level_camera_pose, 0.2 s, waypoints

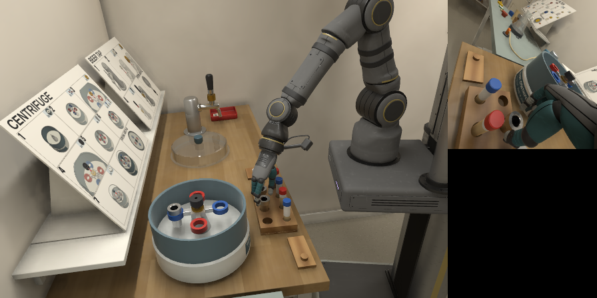R 60 499 660, 0 100 0, -65 0 -76, 27, tips 13 12 105, 13 67 105, 6 36 62. Base. Camera 563, -4 47 88, 100 9 0
R515625415500600500435500424027t500500500i500500500m500500500 B500500500

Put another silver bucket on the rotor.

R515626415500600500435500424027t500499500
